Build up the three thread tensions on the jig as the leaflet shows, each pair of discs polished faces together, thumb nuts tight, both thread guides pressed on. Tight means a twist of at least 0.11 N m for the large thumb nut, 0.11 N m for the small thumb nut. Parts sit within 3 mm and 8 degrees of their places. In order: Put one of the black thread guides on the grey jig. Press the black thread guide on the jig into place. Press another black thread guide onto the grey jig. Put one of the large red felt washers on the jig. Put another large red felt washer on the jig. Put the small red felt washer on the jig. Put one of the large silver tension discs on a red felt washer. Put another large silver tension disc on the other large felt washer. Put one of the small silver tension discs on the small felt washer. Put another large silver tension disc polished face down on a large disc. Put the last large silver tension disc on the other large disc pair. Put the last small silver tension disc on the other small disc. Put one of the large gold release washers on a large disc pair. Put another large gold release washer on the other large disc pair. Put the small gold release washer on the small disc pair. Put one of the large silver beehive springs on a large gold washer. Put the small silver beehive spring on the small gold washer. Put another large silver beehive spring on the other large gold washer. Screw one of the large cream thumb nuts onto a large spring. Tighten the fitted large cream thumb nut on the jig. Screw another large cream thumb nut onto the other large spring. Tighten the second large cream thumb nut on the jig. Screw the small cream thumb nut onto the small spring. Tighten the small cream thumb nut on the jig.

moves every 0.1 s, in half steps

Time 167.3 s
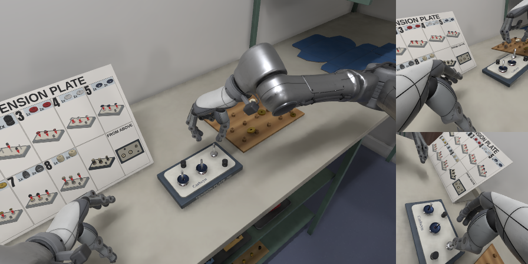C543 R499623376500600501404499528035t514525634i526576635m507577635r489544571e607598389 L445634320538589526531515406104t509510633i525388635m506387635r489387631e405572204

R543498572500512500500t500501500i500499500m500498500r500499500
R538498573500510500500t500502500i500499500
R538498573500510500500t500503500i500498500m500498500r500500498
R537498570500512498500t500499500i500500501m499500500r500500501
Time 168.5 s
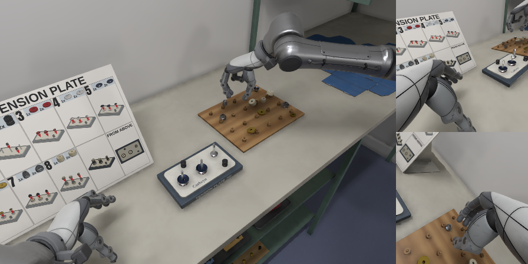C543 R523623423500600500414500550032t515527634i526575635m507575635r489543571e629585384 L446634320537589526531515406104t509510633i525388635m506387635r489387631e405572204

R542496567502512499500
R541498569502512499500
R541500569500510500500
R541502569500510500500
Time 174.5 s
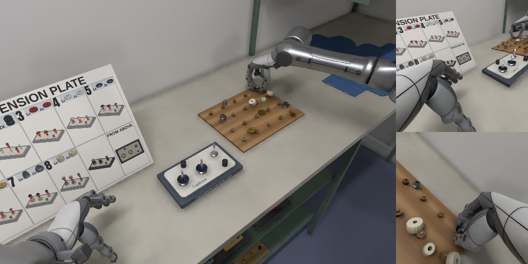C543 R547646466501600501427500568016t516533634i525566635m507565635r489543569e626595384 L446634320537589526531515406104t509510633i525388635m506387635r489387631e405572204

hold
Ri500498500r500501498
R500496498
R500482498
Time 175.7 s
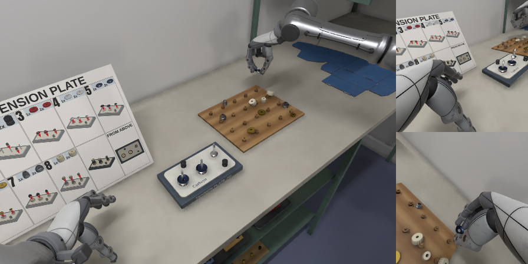C543 R544624461501600501425500566016t516533634i526566636m507565635r489544565e628583385 L446634320537589526531515406104t509510633i525388635m506387635r489387631e405572204

R466492428500486500500t500505499i499497499
R465498424498486501500t500505499
R465498424498488501500t500505499m500497499
R464500426500488500500
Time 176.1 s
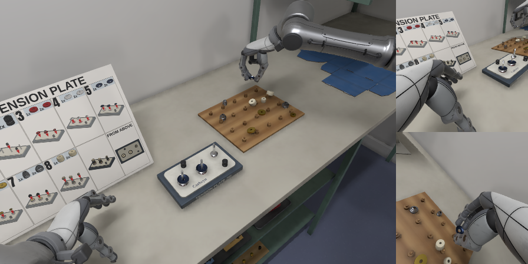C543 R536623446500600501419500559016t516533634i525565635m506565635r489545564e631583383 L446634320537589526531515406104t509510633i525388635m506387635r489387631e405572204

R461498429500488500500
R461498429498486501500
R463498430498486501500
R466498428498488500500
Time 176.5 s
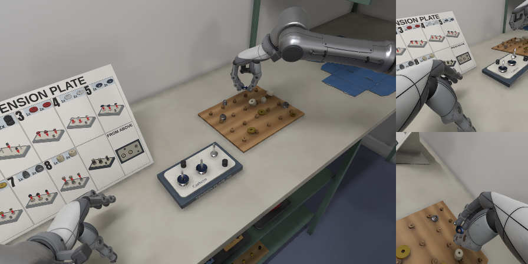C543 R529623433500600501415499552016t516533634i525565635m506565635r489545564e631584383 L446634320537589526531515406104t509510633i525388635m506387635r489387631e405572204

R466498428500488500500
R463498430500488500500
R461500429500486500500
R461498429498486500500t500505499
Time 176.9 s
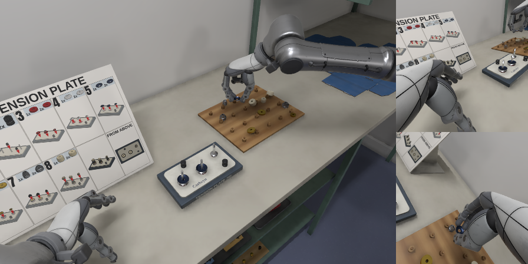C543 R521623417501600502410500544016t516533634i525565635m506565635r489545564e629586384 L446634320537589526531515406104t509510633i525388635m506387635r489387631e405572204

R464498428498488501500t499505499
R466496428498488501500t499505499
R468494429500488500500t499505499
R466496428500488500500t499505499
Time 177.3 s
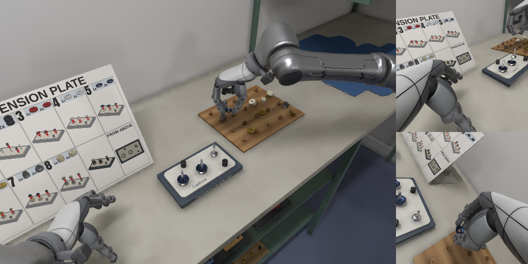C543 R514623404500600501407500537016t516533634i525565635m506565635r489545564e624589386 L446634320537589526531515406104t509510633i525388635m506387635r489387631e405572204

R464498426500486500500t499505499
R462498427500486500500t499505499i500498499
R463500432498486500500t499505499
R471508440498488501500t499505499
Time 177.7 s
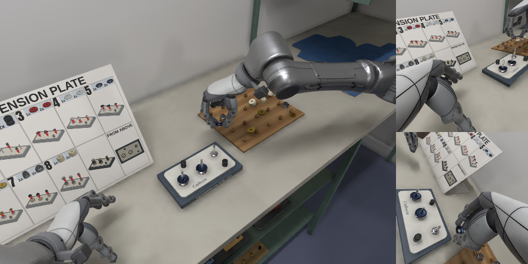C543 R505623388500600502404500527016t516533634i526565635m506565635r489545564e616593388 L445634320537589526531515406104t509510633i525388635m506387635r489387631e405572204

R480516452t499505499
R490524471500496500500t499505499i500498500
R499526487500498500500t499505499
R501522496t499505499
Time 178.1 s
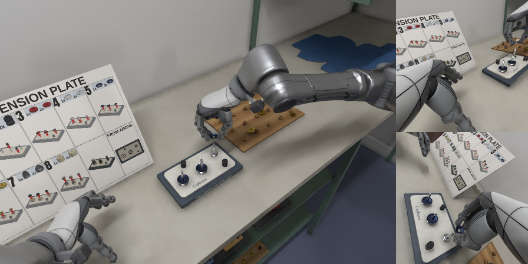C543 R502627381500600501403500523016t516533634i526565635m506565635r489545564e613598388 L445634320537589526531515406104t509510633i525388635m506387635r489387631e405572204

R501514496t499505498
R500510498t499505498
R500510498t499505498
R502510500t499504499
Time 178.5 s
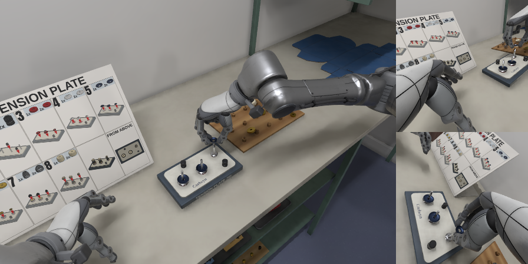C543 R502630381500600501403500523015t516533634i526565635m506565635r489545564e613600387 L445634320537589526531515406104t509510633i525388635m506387635r489387631e405572204

R502508499t499504499
Rt499504499
Rt499505499
Rt499505499
Rt499505499
Rt499505499
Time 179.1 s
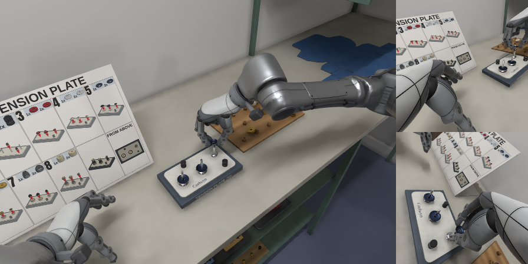C543 R502632381500600501403500523015t516533634i526565635m506565635r489545564e613601387 L445634320537589526531515406104t509510633i525388635m506387635r489387631e405572204

Rt498505499
R502500499t498505499
R504500501t498505499
Rt498505499
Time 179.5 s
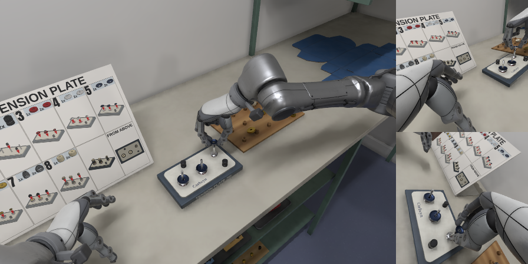C543 R502632381500600501403500523015t516533634i526565635m506565635r489545564e614601387 L445634320537589526531515406104t509510633i525388635m506387635r489387631e405572204

Rt498505499
R500498498t498505499
Rt498505499
Rt498505499
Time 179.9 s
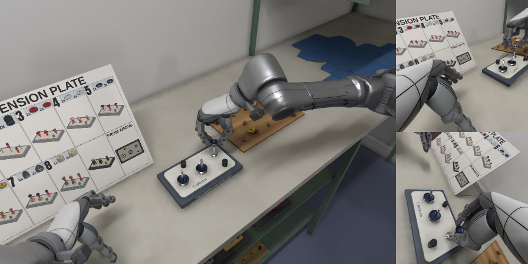C543 R502632381500600501403500523015t516533634i526565635m506565635r489545564e614601387 L445634320537589526531515406104t509510633i525388635m506387635r489387631e405572204

R501500496t498505498
R501502496t498505498
R501506496t498505498
R500506498t498504499
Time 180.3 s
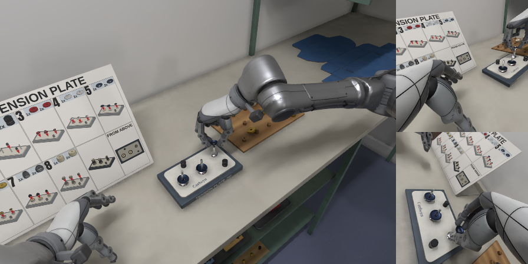C543 R502633381500600501403500523015t516533634i526565635m506565635r489545564e614601386 L445634320537589526531515406104t509510633i525388635m506387635r489387631e405572204

R500506498t498504499
R500506498t498504499
R502506499t498505499m500498499
R502504500t498505499
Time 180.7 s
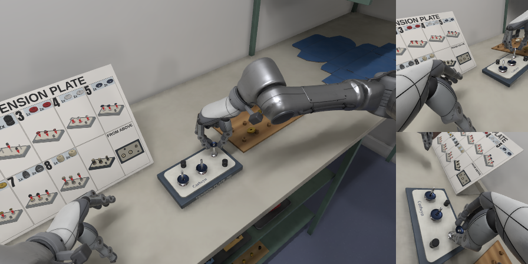C543 R502634381500600501403500523016t516533634i526565635m506565635r489545564e614602386 L445634320537589526531515406104t509510633i525388635m506387635r489387631e405572204

R502502500t498505499
Rt498505499
Rt498505499
Rt498505499
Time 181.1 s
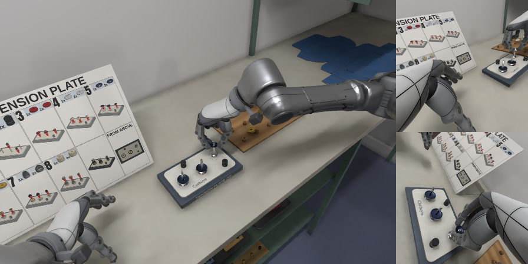C543 R502635381500600501403500523015t516533634i526565635m506565635r489545564e614602386 L445634320537589526531515406104t509510633i525388635m506387635r489387631e405572204

Rt498505499
Rt498505498
R502502499t498505498
R502504499t498505498
R503508497t498504499i499497499
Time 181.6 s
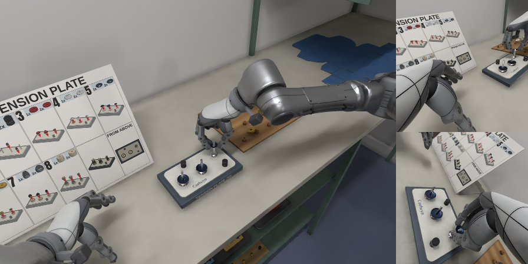C543 R502635381500600501403500523015t516533634i526565635m506565635r489545564e614603386 L445634320537589526531515406104t509510633i525388635m506387635r489387631e405572204

R501512496t498504499
R500516498t498504499
R500516500t498504499i500498499
R500514498t498503500m500499500
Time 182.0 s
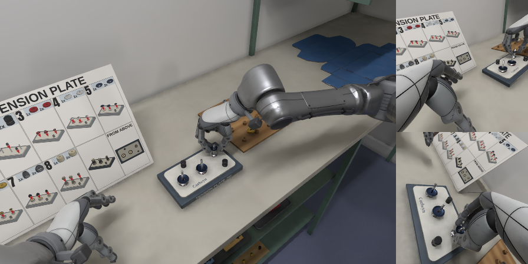C543 R502638381500600501403500523015t516533634i526565635m506565635r489545564e614605385 L445634320537589526531515406104t509510633i525388635m506387635r489387631e405572204

R500514498t498503500i500499500r500500501
R500512498t498504499
R500508498t498504499r500499501
Rt498505499i499497499m500497499
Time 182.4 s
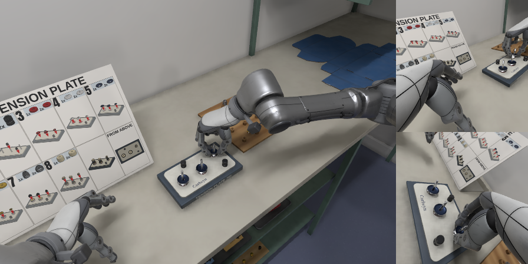C543 R502641381500600501403500523016t516533634i526565635m506565636r489545565e614606384 L446634320537589526531515406104t509510633i525388635m506387635r489387631e405572204

Rt498505499
Rt498505499
Rt498505499
Rt498505499i500498500
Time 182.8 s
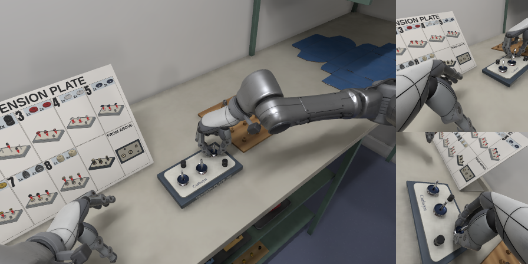C543 R502641381500600501403500523016t516533634i526564635m506564635r489544565e614607384 L445634320537589526531515406104t509510633i525388635m506387635r489387631e405572204

Rt499503499i500499500m500499500
Rt500500499i500500499m500500501
Rt500499500i500501500m500501500
hold
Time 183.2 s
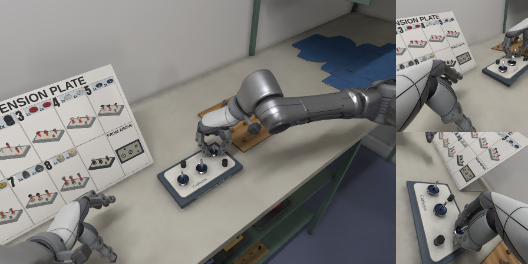C543 R502641381500600501403500523017t515532634i526565635m506565636r489544565e614607384 L446634320537589526531515406104t509510633i525388635m506387635r489387631e405572204

Rt500499500i500501500m500501499
Rt500499500i500502500m500502500
Rt499496500i500505500m500505500
Rt499494500i500508500m500509500r500499503
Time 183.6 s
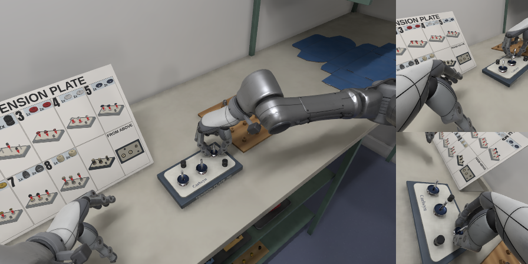C543 R502641381500600501403500523021t515530634i526568635m506567636r489544565e614607384 L445634320537589526531515406104t509510633i525388635m506387635r489387631e405572204

Rt499496500r500499504
Rt500499500r500499505
Ri500502500
Rr500500502
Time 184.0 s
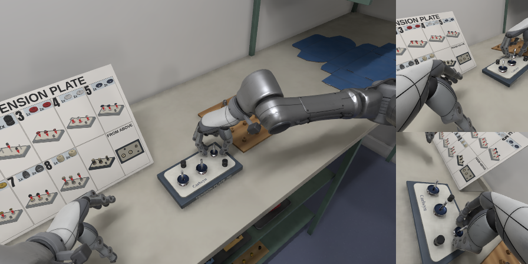C543 R502641381500600501403500523032t515526634i526575635m506575635r489543571e614607384 L445634320537589526531515406104t509510633i525388635m506387635r489387631e405572204

hold
hold
R502484500
R504466501
R506444501
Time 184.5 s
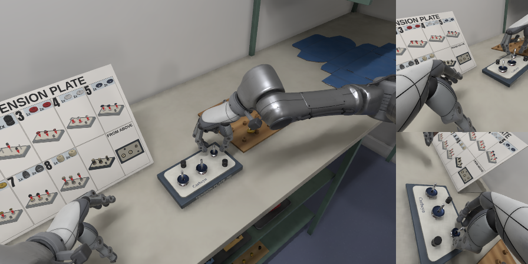C543 R502637381500600501403500523032t515527634i526575635m506575635r489543571e614605385 L445634320537589526531515406104t509510633i525388635m506387635r489387631e405572204

R508432502
R514430511500504500500
R523440524500508500500
R536462539500514500500
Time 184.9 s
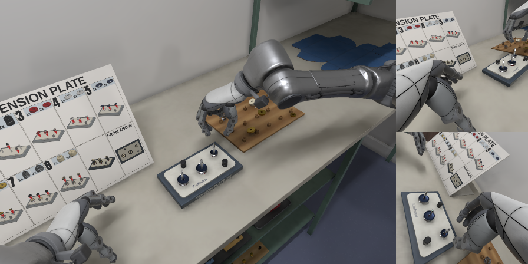C543 R506624385500600501404499527032t515527634i526575635m506575635r489543571e616596387 L445634320538589526531515406104t509510633i525388635m506387635r489387631e405572204

R543484551500518500500
R548496557500520500500
R550500559500520500500
R552502558500520500500
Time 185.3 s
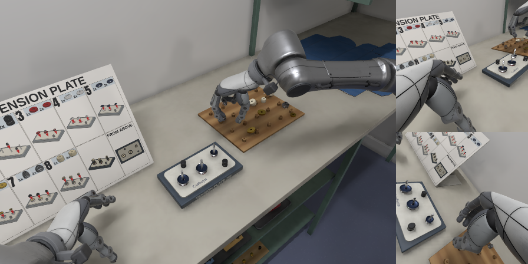C543 R515623397500600501408499540032t515527634i526575635m506575635r489543571e626591385 L446634320538589526531515406104t509510633i525388635m506387635r489387631e405572204

R552502558500520498500
R553500556500520498500
R552500558500520500500e539472484
R554500560502520500500
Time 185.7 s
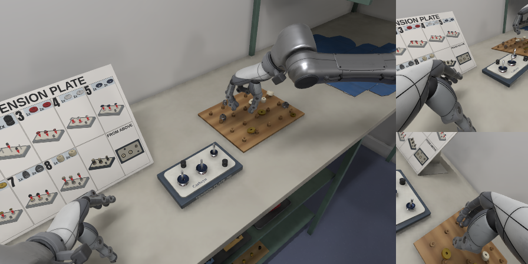C543 R526624409500600500415500553032t515527634i526575635m506575635r489543571e635585381 L446634320537589526531515406104t509510633i525388635m506387635r489387631e405572204

R556500560502520500500
R554500560502520500500
R554502560500520498500
R550510557500518498500
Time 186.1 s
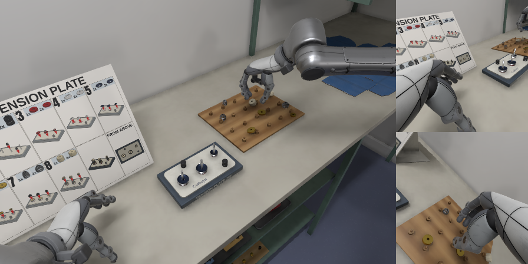C543 R537625422500600501423500564032t515527634i526575635m506575635r489543571e641580378 L446634320537589526531515406104t509510633i525388635m506387635r489387631e405572204

R544516556500516500500
R536524548502510500500
R528530537
R521528525
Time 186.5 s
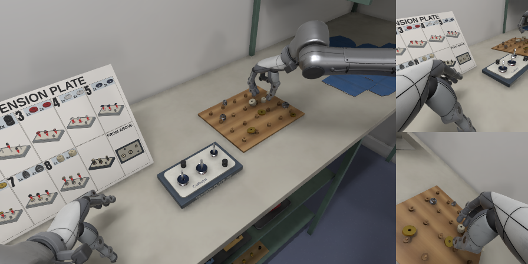C543 R544629431500600501427500568032t515527634i526575635m506575635r489543571e644580376 L446634320537589526531515406104t509510633i525388635m506387635r489387631e405572204

R517520516
R509510504
R504502499
hold
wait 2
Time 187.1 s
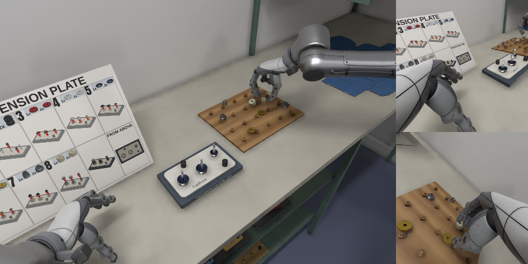C543 R546633433500600501427499569032t515527634i526575635m506575635r489543571e645581375 L446634320537589526531515406104t509510633i525388635m506387635r489387631e405572204

hold
R499496498
hold
hold
R501498496
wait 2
R500498498t499496501i499505502m500496497
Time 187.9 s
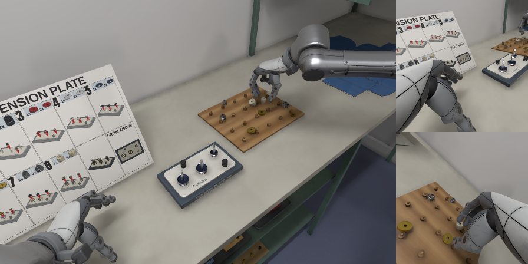C543 R546632433500600501427499569032t515527634i526575635m506575635r489543571e645581376 L446634320537589526531515406104t509510633i525388635m506387635r489387631e405572204

Rt498485502i497518503m499482485
Rt495473501i496529501m499475467
Rt495469498i493529498m500479457
Rt497477496i494520496m501491463
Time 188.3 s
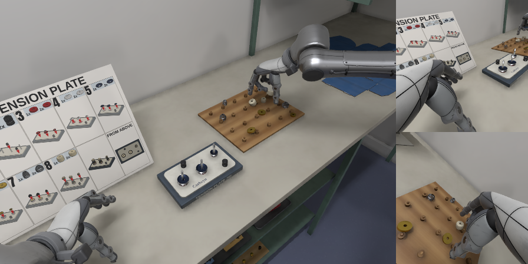C543 R546632433500600501427499569059t510501636i522603637m505550603r489543571e645581376 L446634320537589526531515406104t509510633i525388635m506387635r489387631e405572204

Ri495509497m501498482
Rm501498492
Rt500499500m500499496
hold
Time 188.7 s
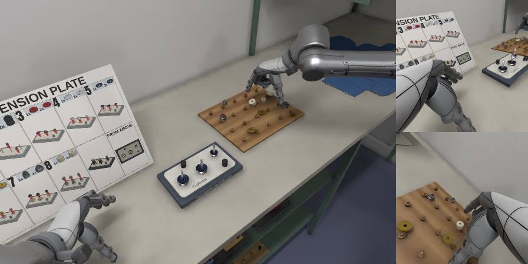C543 R546632433500600501427499569073t509490633i517612634m507547582r489543571e645581376 L446634320537589526531515406104t509510633i525388635m506387635r489387631e405572204

Rt501505501i500494501
R500500498t501509501i499490501
R500504498t502511501i500488501
R501508496t502511500i500489500
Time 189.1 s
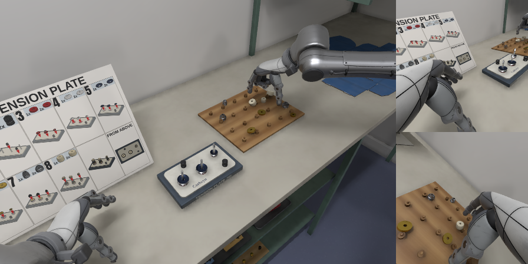C543 R546633433500600501427499569060t510498634i516602635m506547581r489543571e644582376 L446634320537589526531515406104t509510633i525388635m506387635r489387631e405572204

R501510496t502510499i500489497
R500510498t502510495i500489493
R500510498t502510492i500490490
R500510498t502510490i500491491
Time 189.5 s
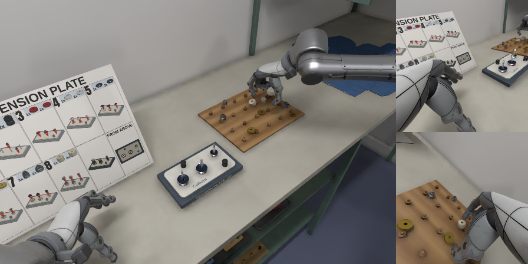C543 R546636433500600501427500569039t513512630i516587629m506547581r489543571e644583376 L446634320537589526531515406104t509510633i525388635m506387635r489387631e405572204

R501510496t502509492i500491495
R501508496t502509496i500496498
R501508496t500501499i500496500
R500508498t500499500
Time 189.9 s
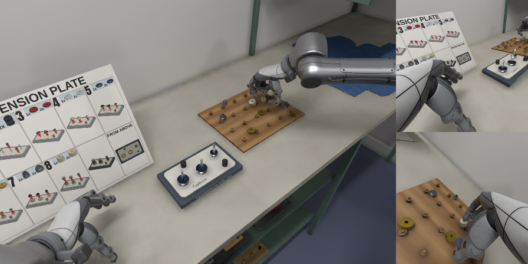C543 R546638433500600501427499569025t515522623i517579624m506547581r489543571e644585375 L446634320537589526531515406104t509510633i525388635m506387635r489387631e405572204

R500506498t500498500
R500504498t500501500
R500502498t501504500
hold
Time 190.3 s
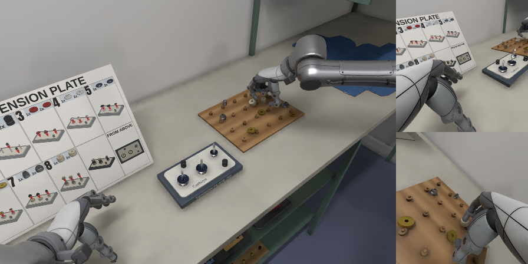C543 R546639433500600501427499569025t515521623i517578624m506547581r489543571e644586375 L446634320537589526531515406104t509510633i525388635m506387635r489387631e405572204

Rt500501499i500499499
R500498498t500501500i500500499
Rt500501500
Ri500501500
R500500498500494500500
R501502496500486500500
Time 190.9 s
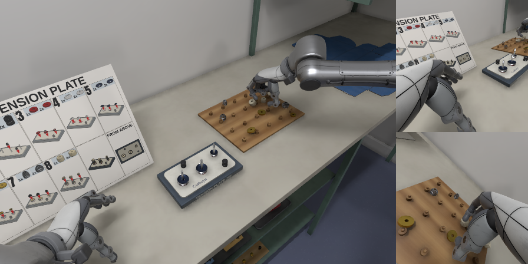C543 R546640433500600501426500567022t515524622i517578623m506547581r489543571e644586375 L446634320537589526531515406104t509510633i525388635m506387635r489387631e405572204

R503506497500478500500
R503510497500474500500
R503514497500474500500
R501518496500478500500
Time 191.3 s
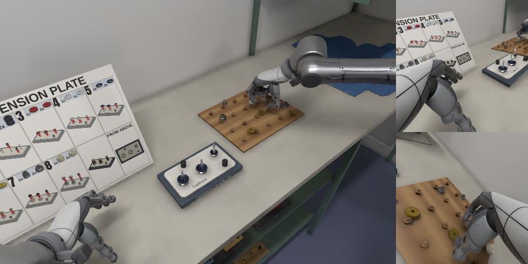C543 R546642433501600501416500554022t515524622i517578623m506547581r489543571e644584375 L446634320537589526531515406104t509510633i525388635m506387635r489387631e405572204

R500518498500488500500
R500518498
R500518498
R500518498
